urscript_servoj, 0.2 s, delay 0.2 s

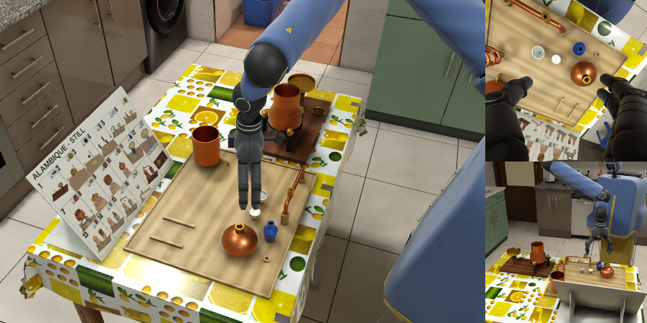R joints 122 3 -109 113 -62 22 63, 570 168 191, 0 0 -100, -73 68 0, 123, tips 0 -73 177, 15 72 178, -15 72 178. Torso joints 581. Base. Camera -27 792 1046, 52 -53 -67, -71 -71 0
servoj([2.1211, 0.0563, -1.9091, 1.9791, -1.0813, 0.3834, 1.1071])
rq_move(50)
set_thumb([0.000, -0.073, 0.177])
set_index([0.015, 0.072, 0.178])
set_middle([-0.015, 0.072, 0.178])
set_torso([0.581])
set_base([0.000, 0.000, 0.0000])

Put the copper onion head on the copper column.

servoj([2.0678, -0.0448, -1.8886, 1.9444, -1.0751, 0.3371, 1.1552])
rq_move(49)
set_thumb([0.000, -0.074, 0.177])
